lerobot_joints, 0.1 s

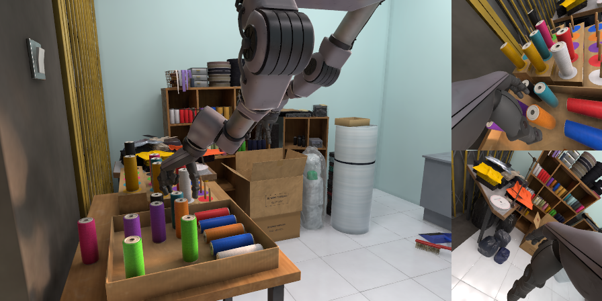R joints 27 -14 48 -22 -40 15, 624 -129 184, 0 0 -100, 100 0 0, 96, tips 15 -12 123, 26 105 124, 5 106 125, -16 106 122, -40 102 103. L joints -44 1 102 -43 -39 76, 176 336 140, 0 0 -100, -70 -71 0, 75, tips 15 -2 124, 25 -92 125, 5 -92 125, -11 -40 66, -27 -38 59. Torso joints 732. Base. Camera -616 455 420, 93 -30 -20, -31 -95 -2
{"right_j1.pos": 27.2, "right_j2.pos": -14.0, "right_j3.pos": 47.9, "right_j4.pos": -21.8, "right_j5.pos": -39.9, "right_j6.pos": 14.7, "right_grip.pos": 100, "right_thumb_x.pos": 15.0, "right_thumb_y.pos": -12.0, "right_thumb_z.pos": 123.1, "right_index_x.pos": 25.9, "right_index_y.pos": 105.4, "right_index_z.pos": 124.4, "right_middle_x.pos": 5.0, "right_middle_y.pos": 106.2, "right_middle_z.pos": 125.3, "right_ring_x.pos": -16.1, "right_ring_y.pos": 106.2, "right_ring_z.pos": 121.7, "right_little_x.pos": -39.7, "right_little_y.pos": 102.0, "right_little_z.pos": 103.2, "left_j1.pos": -44.1, "left_j2.pos": 0.6, "left_j3.pos": 102.3, "left_j4.pos": -42.9, "left_j5.pos": -38.9, "left_j6.pos": 75.6, "left_grip.pos": 78, "left_thumb_x.pos": 14.6, "left_thumb_y.pos": -1.9, "left_thumb_z.pos": 124.2, "left_index_x.pos": 24.6, "left_index_y.pos": -91.7, "left_index_z.pos": 125.4, "left_middle_x.pos": 5.0, "left_middle_y.pos": -91.9, "left_middle_z.pos": 125.4, "left_ring_x.pos": -11.3, "left_ring_y.pos": -40.3, "left_ring_z.pos": 65.7, "left_little_x.pos": -27.1, "left_little_y.pos": -37.9, "left_little_z.pos": 59.1, "t1.pos": 732.3, "forward.pos": 0.0, "left.pos": 0.0, "turn_left.pos": 0.0}

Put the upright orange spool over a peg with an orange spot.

{"right_j1.pos": 27.2, "right_j2.pos": -14.0, "right_j3.pos": 47.9, "right_j4.pos": -21.8, "right_j5.pos": -39.9, "right_j6.pos": 14.6, "right_grip.pos": 100, "right_thumb_x.pos": 15.0, "right_thumb_y.pos": -11.9, "right_thumb_z.pos": 123.1, "right_index_x.pos": 25.9, "right_index_y.pos": 105.4, "right_index_z.pos": 124.4, "right_middle_x.pos": 5.0, "right_middle_y.pos": 106.2, "right_middle_z.pos": 125.3, "right_ring_x.pos": -16.1, "right_ring_y.pos": 106.2, "right_ring_z.pos": 121.8, "right_little_x.pos": -39.7, "right_little_y.pos": 102.0, "right_little_z.pos": 103.2, "left_j1.pos": -43.7, "left_j2.pos": 0.7, "left_j3.pos": 101.1, "left_j4.pos": -43.5, "left_j5.pos": -38.4, "left_j6.pos": 76.5, "left_grip.pos": 76, "left_thumb_x.pos": 14.6, "left_thumb_y.pos": -4.0, "left_thumb_z.pos": 124.2, "left_index_x.pos": 24.6, "left_index_y.pos": -90.3, "left_index_z.pos": 125.4, "left_middle_x.pos": 5.0, "left_middle_y.pos": -90.5, "left_middle_z.pos": 125.4, "left_ring_x.pos": -11.6, "left_ring_y.pos": -40.3, "left_ring_z.pos": 64.9, "left_little_x.pos": -27.2, "left_little_y.pos": -37.9, "left_little_z.pos": 59.2, "t1.pos": 732.2, "forward.pos": -0.1, "left.pos": 0.0, "turn_left.pos": 0.0}
